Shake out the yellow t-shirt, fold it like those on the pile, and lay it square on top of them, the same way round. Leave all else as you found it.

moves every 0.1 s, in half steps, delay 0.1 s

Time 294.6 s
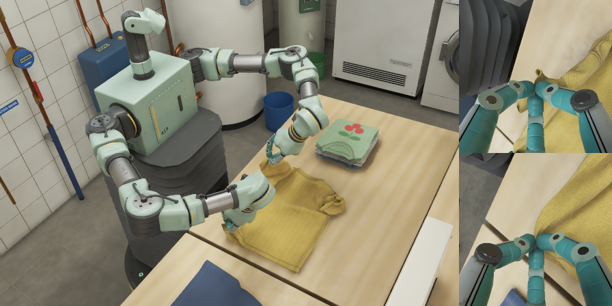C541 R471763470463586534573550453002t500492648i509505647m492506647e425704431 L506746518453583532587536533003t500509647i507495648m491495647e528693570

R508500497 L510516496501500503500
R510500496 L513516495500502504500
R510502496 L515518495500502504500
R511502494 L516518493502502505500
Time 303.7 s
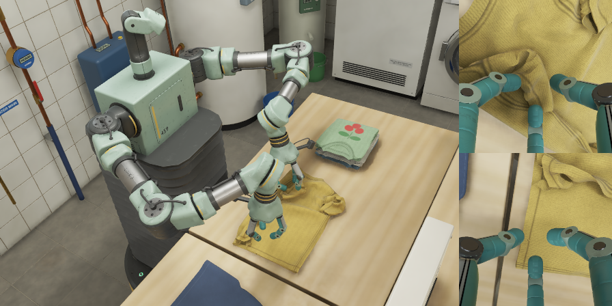C541 R496754450496600501574503568029t500477647i520511646m480512646e432714435 L520767508521594473558466426037t500526646i523487646m477487646e533699587

R512496492499456493500e510510506 L497518503
R511496494500456496500e510502506 L497514501
R514496493499458497500 L499508497
R514494493501460498500 L503502493
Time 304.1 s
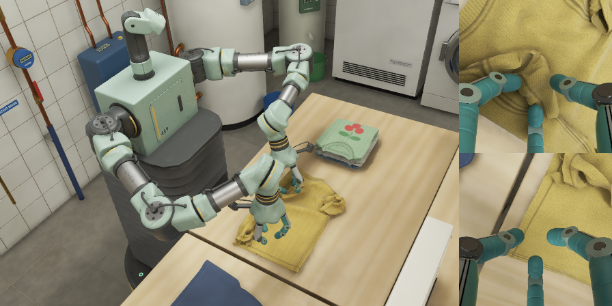C541 R499754448499600500555500583029t500477647i520511646m480512646e432715436 L520771508521594473558466426037t500526646i523487646m477487646e534701587

R514496493501460498500 L506500490
R512498492500460500500e517500511 L508498486
R512500492500458500500 L509498484
R510498491498460499500 L509498484
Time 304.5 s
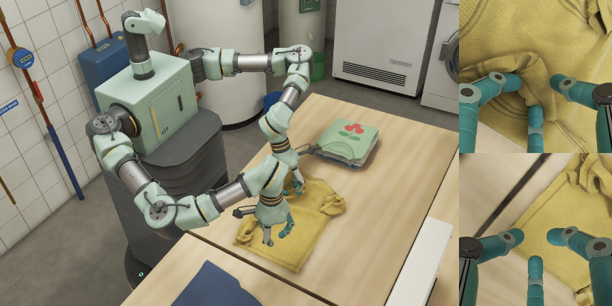C541 R501754447500600501533500595029t500477647i520511646m480512646e435715437 L521771506521594473558466426037t500526646i523487646m477487646e533701586

R510498491501460498500 L510498485
R510500491500460500500e513504512 L511498483
R510500491500460500500e514504512 L510498480
R510500491498462499500e516506513 L511498479
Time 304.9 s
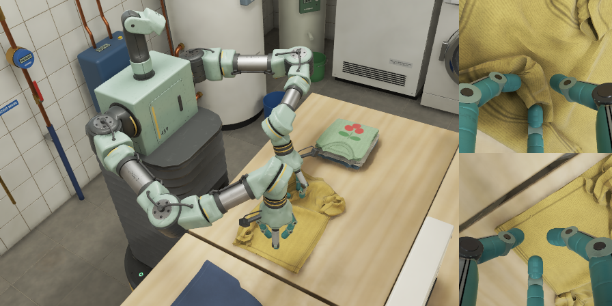C541 R504754445500600501508499600029t500477647i520511646m480512646e437716439 L523771503521594473558466426037t500526646i523487646m477487646e533701584

R511502494500464500500e517510516 L513498479
R511504494500464500500e516508515 L515498478
R511502494500464500500e516500513 L514498477
R510502496499464497500 L512498477
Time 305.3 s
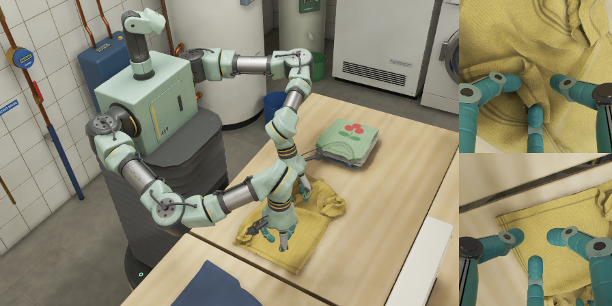C541 R506755443499600501484499599029t500477647i520511646m480512646e439716440 L526771499521594473558466426037t500526646i523487646m477487646e532702581

R509502495499466497500 L512498477
R509502495501466498500 L514496477
R507502494500468500500 L514496477i500501501
R507502494500468500500 L513494479
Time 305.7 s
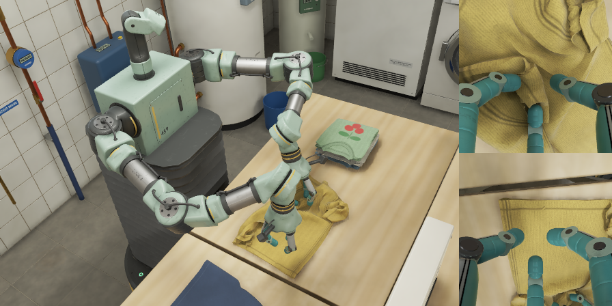C541 R508756442500600501463499593029t500477647i520511646m480512646e441717442 L528772494521594473558466426037t500526646i523487646m477487646e532702578

R508504497498470499500e514502512 L512494481
R508504497498470499500 L513492484
R506502496498472499500 L512490486
R503500497500474500500 L513486488
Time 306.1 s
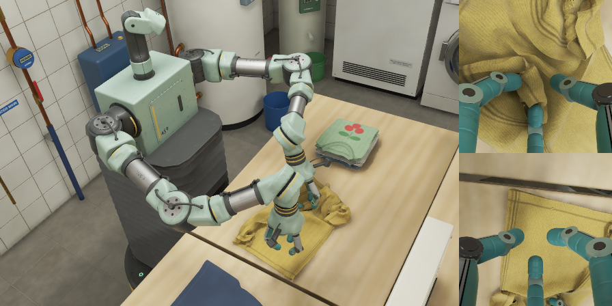C541 R510757441500600500445500584029t500477647i520511646m480512646e442718443 L531771491521594473558466426037t500526646i523487647m477487646e531702575

R503500497500476500500 L512476487i500500499
R505500498500476500500 L511470489
R505500498500478500500 L510466491
R503500497500480500500 L511468494
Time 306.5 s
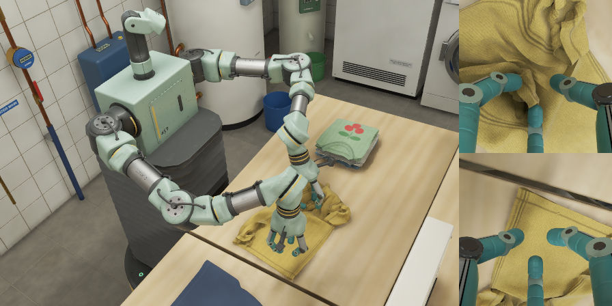C541 R512758440500600500431499573029t500477647i520511646m480512646e444719446 L534767488521594473558466426036t500526646i522488646m477487646e530700573

R503502497500482500500 L509468495
R503502499500484500500 L506472496
R500500500500488500500 L503480499
hold
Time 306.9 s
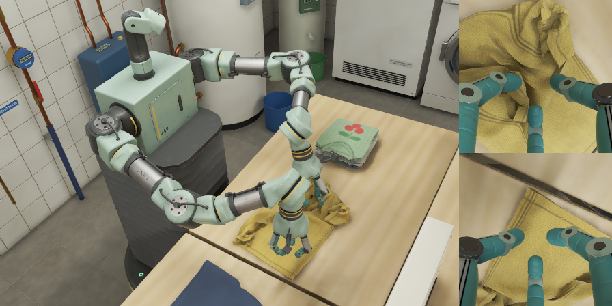C541 R513759439499600501424499565029t500477647i520511646m480512646e446720447 L535763487521594473558466426036t500526646i523487646m477487646e530697572

hold
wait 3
L498498499
R494496504
L498498499
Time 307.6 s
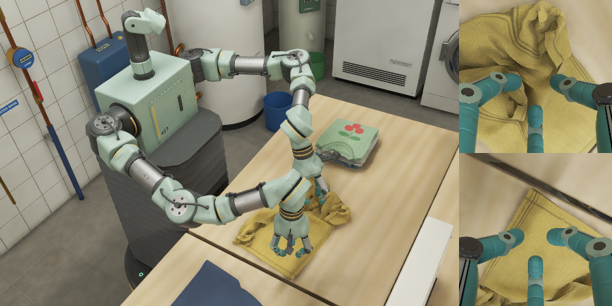C541 R513759439499600501422499563029t500477647i520511646m480512646e446720447 L536762486521594473558466426036t500526646i523487646m477487646e530697572

hold
hold
L494498515
L491498529
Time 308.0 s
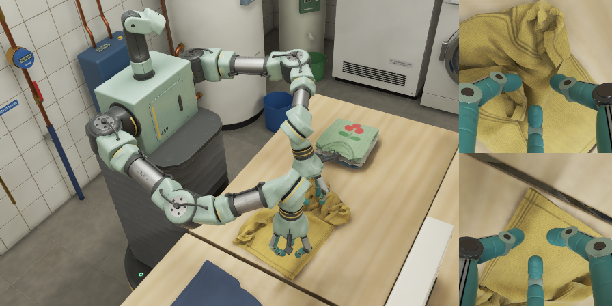C541 R512759439499600501423499563029t500477647i520511646m480512646e445720447 L536762486521594473558466426036t500526646i523487646m477487646e530697572

L485498542
L482498549
L481498553
R497496501 L482498555
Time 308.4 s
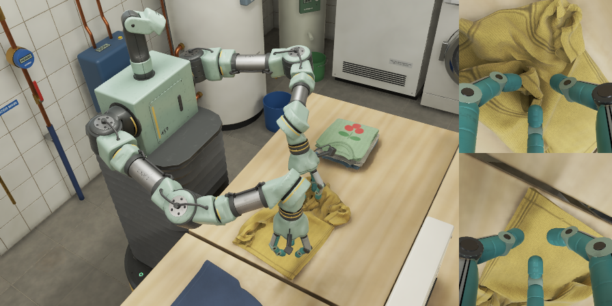C541 R512759439499600501423499563029t500477647i520511646m480512646e445720447 L533762495521594473558465426036t500526646i523487646m477487646e532696580

L481500551
L481504546
L484504539
L486504533
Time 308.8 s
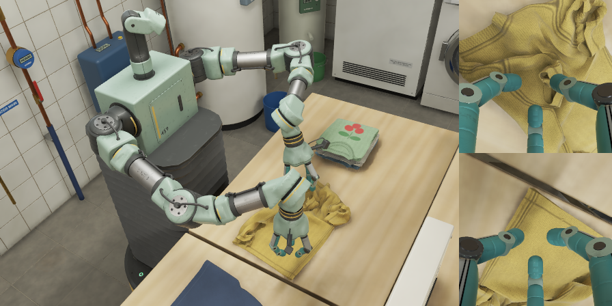C541 R512759439499600501423499563029t500477647i520511646m480512646e445720447 L530762502521594472558465426036t500526646i523487646m477487646e533696585

L490506524500502500500
L491510518
L492518514
L492522510
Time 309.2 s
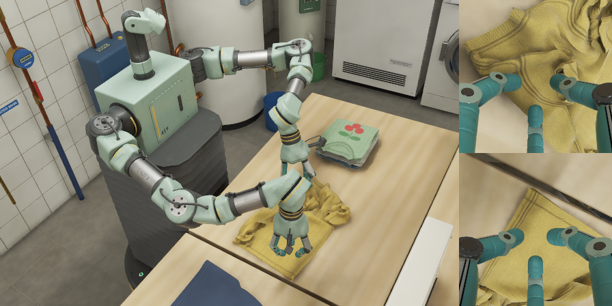C541 R512759439499600501423499563029t500477647i520511646m480512646e445720447 L529764506521594472557465425036t500526646i523487646m477487646e534697590

L494524509
L495524507
L496524505
L497522503
